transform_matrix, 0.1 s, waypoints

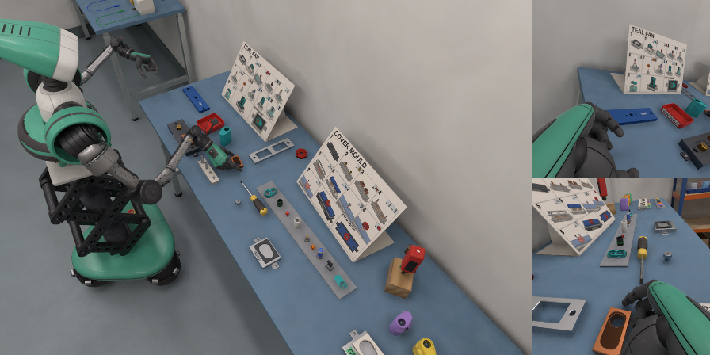R 569 -277 17, 67 -9 -74, -14 -99 -1, 56, tips 15 -2 125, 15 95 126, 7 44 74, -10 40 66, -21 39 60. L 442 368 128, -7 -81 -58, -100 8 1, 30, tips 15 -16 125, 16 -78 125, 6 -44 74, -10 -40 66, -22 -39 60. Base. Camera 105 -1268 1237, 34 54 -77, 85 -52 1
right matrix: 0.732 -0.144 0.666 0.569 -0.113 -0.990 -0.090 -0.277 0.672 -0.009 -0.740 0.017; gripper: 0.056; thumb: 0.015 -0.002 0.125; index: 0.015 0.095 0.126; middle: 0.007 0.044 0.074; ring: -0.010 0.040 0.066; little: -0.021 0.039 0.060
left matrix: -0.040 -0.997 -0.066 0.442 -0.577 0.077 -0.813 0.368 0.816 0.005 -0.578 0.128; gripper: 0.030; thumb: 0.015 -0.016 0.125; index: 0.016 -0.078 0.125; middle: 0.006 -0.044 0.074; ring: -0.010 -0.040 0.066; little: -0.022 -0.039 0.060
base: 0.000 0.000 0.000

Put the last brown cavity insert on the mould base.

right matrix: 0.728 -0.134 0.672 0.570 -0.111 -0.991 -0.078 -0.277 0.677 -0.018 -0.736 0.017; gripper: 0.054; thumb: 0.015 0.001 0.125; middle: 0.007 0.043 0.073; ring: -0.010 0.040 0.065
left matrix: -0.039 -0.998 -0.053 0.442 -0.569 0.066 -0.820 0.368 0.822 -0.002 -0.570 0.129; thumb: 0.015 -0.015 0.125; little: -0.022 -0.039 0.059
